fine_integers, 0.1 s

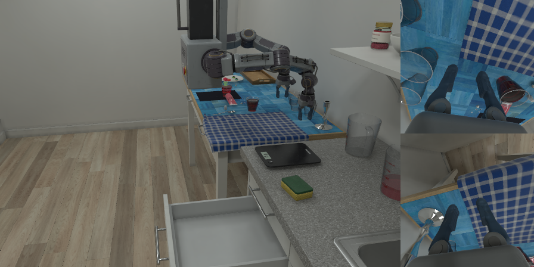R 487 -179 943, 0 0 -100, -100 0 0, 32. L 488 129 959, 0 0 -100, -100 0 0, 34. Base. Camera -237 -1608 1546, 13 90 -41, 99 -15 -1
48739,-17860,94348,22224,-22201,-9,3165,48771,12854,95933,22197,-22223,64,3361,0,0,0

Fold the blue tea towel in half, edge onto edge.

48948,-17891,91348,22187,-22164,-119,3165,48994,12921,92233,22161,-22186,-46,3361,-2,1,0
